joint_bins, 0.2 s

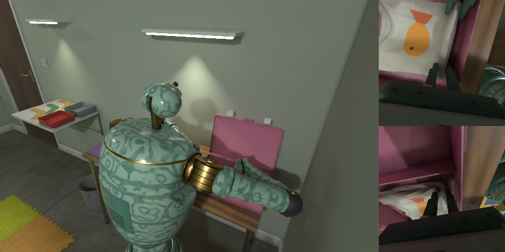R joints 67 58 -82 120 -126 74 -62, 398 -180 46, 1 35 -94, -98 -18 -7, 21. L joints 87 15 -108 113 77 -70 46, 374 -48 46, 11 -32 -94, -98 -18 -5, 21. Torso joints 279. Base. Camera -388 -537 877, 70 55 -47, 62 -78 1

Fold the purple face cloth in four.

137 130 132 134 133 138 128 48 141 128 130 134 141 127 130 48 129 128 128 128
